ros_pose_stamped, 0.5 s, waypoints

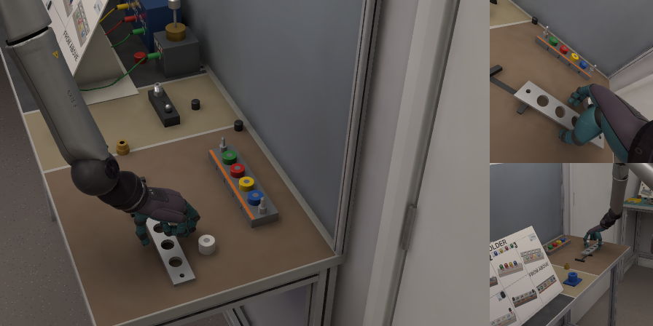R 559 -77 20, 0 5 -100, 99 11 0, 59, tips 15 10 124, 24 84 126, 6 84 125, -10 40 66, -21 39 60. Base. Camera 391 -1077 1021, 24 73 -64, 95 -30 1
pose: {position: {x: 0.5593, y: -0.0773, z: 0.0203}, orientation: {x: -0.668, y: -0.744, z: -0.018, w: 0.019}}
gripper: {position: 0.0585}
thumb: {thumb_x: 0.0146, thumb_y: 0.0101, thumb_z: 0.1243}
index: {index_x: 0.0235, index_y: 0.0835, index_z: 0.1255}
middle: {middle_x: 0.0062, middle_y: 0.0837, middle_z: 0.1254}
ring: {ring_x: -0.0099, ring_y: 0.0401, ring_z: 0.0661}
little: {little_x: -0.0214, little_y: 0.0387, little_z: 0.0598}
base: {forward: 0.0000, left: 0.0000, turn_left: 0.000}

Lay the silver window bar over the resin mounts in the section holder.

pose: {position: {x: 0.5590, y: -0.0777, z: 0.0181}, orientation: {x: -0.668, y: -0.744, z: -0.018, w: 0.019}}
gripper: {position: 0.0495}
thumb: {thumb_x: 0.0146, thumb_y: 0.0150, thumb_z: 0.1243}
index: {index_x: 0.0235, index_y: 0.0785, index_z: 0.1255}
middle: {middle_x: 0.0062, middle_y: 0.0787, middle_z: 0.1254}
ring: {ring_x: -0.0099, ring_y: 0.0401, ring_z: 0.0659}
little: {little_x: -0.0210, little_y: 0.0392, little_z: 0.0594}
base: {forward: -0.0001, left: -0.0001, turn_left: 0.000}
